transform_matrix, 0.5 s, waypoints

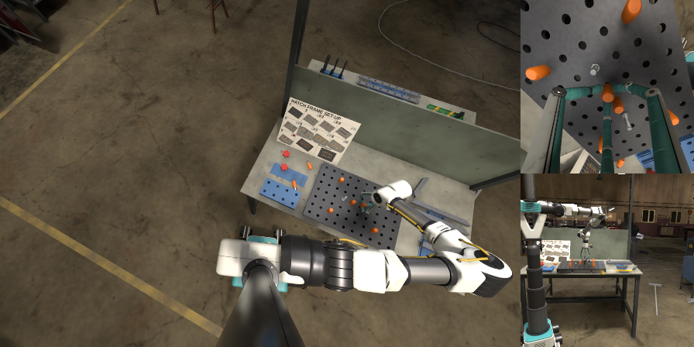R 335 -544 906, 0 4 -100, -19 98 4, 17, tips 0 -14 199, 13 8 199, -14 8 199. Base. Camera 28 -8 2039, 36 4 -93, 11 -99 -1
matrix: -0.982 -0.188 -0.002 0.335 -0.188 0.982 0.037 -0.544 -0.005 0.037 -0.999 0.906; gripper: 0.017; thumb: 0.000 -0.014 0.199; index: 0.013 0.008 0.199; middle: -0.014 0.008 0.199
base: 0.000 0.000 0.000

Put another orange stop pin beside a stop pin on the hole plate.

matrix: -0.982 -0.187 -0.002 0.336 -0.187 0.982 0.037 -0.542 -0.005 0.037 -0.999 0.900; gripper: 0.027; thumb: 0.000 0.011 0.189; index: -0.020 -0.012 0.181; middle: 0.021 -0.014 0.181
